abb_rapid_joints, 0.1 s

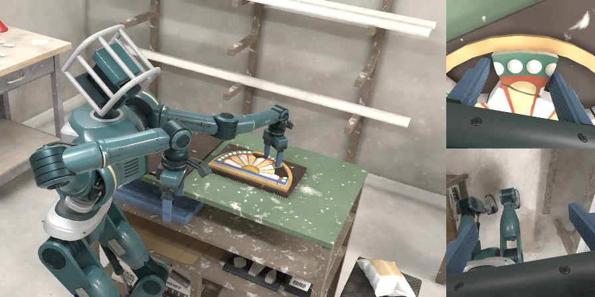R joints -9 128 37 118 -45 91 -135, 322 -264 1137, 0 0 -100, 0 -100 0, 110. L joints 87 4 96 55 90 84 -18, 529 514 868, 0 0 -100, 65 -76 0, 72. Torso joints 355. Base. Camera 606 -1356 1965, -13 86 -50, 98 20 8
T_ROB_R: MoveAbsJ [-9.1,128.3,37.4,118.1,-45.4,90.8,-135.4], vmax, fine, tool0;
T_ROB_R: g_MoveTo 110.0;
T_ROB_L: MoveAbsJ [86.6,3.7,95.6,55.0,89.7,83.6,-18.0], vmax, fine, tool0;
T_ROB_L: g_MoveTo 71.5;
Set_torso [354.9];
Set_base [0.0,0.0,0.0];

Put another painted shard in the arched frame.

T_ROB_L: MoveAbsJ [88.9,2.5,94.6,59.8,88.7,85.5,-17.5], vmax, fine, tool0;
Set_base [0.0,-0.2,0.0];
